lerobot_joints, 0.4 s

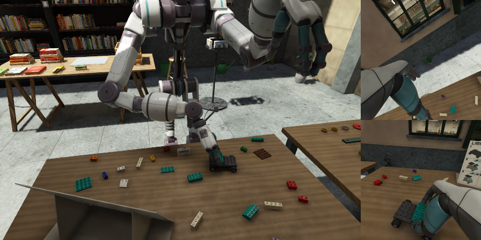R joints 37 32 -64 105 4 -62 99, 616 9 50, 16 43 -89, 95 -33 1, 36, tips 25 20 153, 22 96 155, 8 56 79. L joints 76 3 -23 74 15 -104 22, 858 43 571, 0 0 -100, -100 0 0, 119, tips 21 14 152, 30 -130 154, 6 -130 154. Torso joints 569. Base. Camera 1310 -372 723, -83 23 -52, 27 96 -1
{"right_j1.pos": 37.1, "right_j2.pos": 32.3, "right_j3.pos": -64.3, "right_j4.pos": 104.6, "right_j5.pos": 4.1, "right_j6.pos": -62.0, "right_j7.pos": 98.5, "right_grip.pos": 30, "right_thumb_x.pos": 25.1, "right_thumb_y.pos": 19.6, "right_thumb_z.pos": 153.2, "right_index_x.pos": 22.2, "right_index_y.pos": 96.4, "right_index_z.pos": 154.6, "right_middle_x.pos": 8.5, "right_middle_y.pos": 56.0, "right_middle_z.pos": 79.0, "left_j1.pos": 76.4, "left_j2.pos": 2.6, "left_j3.pos": -22.7, "left_j4.pos": 74.5, "left_j5.pos": 14.8, "left_j6.pos": -104.3, "left_j7.pos": 21.9, "left_grip.pos": 100, "left_thumb_x.pos": 21.4, "left_thumb_y.pos": 13.5, "left_thumb_z.pos": 151.9, "left_index_x.pos": 29.9, "left_index_y.pos": -129.6, "left_index_z.pos": 153.6, "left_middle_x.pos": 5.8, "left_middle_y.pos": -130.1, "left_middle_z.pos": 154.5, "t1.pos": 569.2, "forward.pos": 0.0, "left.pos": 0.0, "turn_left.pos": 0.0}

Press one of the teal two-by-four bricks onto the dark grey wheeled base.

{"right_j1.pos": 36.9, "right_j2.pos": 31.8, "right_j3.pos": -64.4, "right_j4.pos": 103.5, "right_j5.pos": 3.6, "right_j6.pos": -61.6, "right_j7.pos": 98.6, "right_grip.pos": 18, "right_thumb_x.pos": 23.9, "right_thumb_y.pos": 54.5, "right_thumb_z.pos": 145.2, "right_index_x.pos": 26.3, "right_index_y.pos": 62.3, "right_index_z.pos": 146.7, "right_middle_x.pos": 8.5, "right_middle_y.pos": 55.3, "right_middle_z.pos": 79.6, "left_j1.pos": 77.0, "left_j2.pos": 2.5, "left_j3.pos": -22.7, "left_j4.pos": 74.3, "left_j5.pos": 14.8, "left_j6.pos": -104.3, "left_j7.pos": 21.8, "left_grip.pos": 100, "left_thumb_x.pos": 21.4, "left_thumb_y.pos": 13.5, "left_thumb_z.pos": 151.9, "left_index_x.pos": 29.9, "left_index_y.pos": -129.6, "left_index_z.pos": 153.6, "left_middle_x.pos": 5.8, "left_middle_y.pos": -130.1, "left_middle_z.pos": 154.5, "t1.pos": 567.7, "forward.pos": -0.1, "left.pos": 0.1, "turn_left.pos": 0.0}
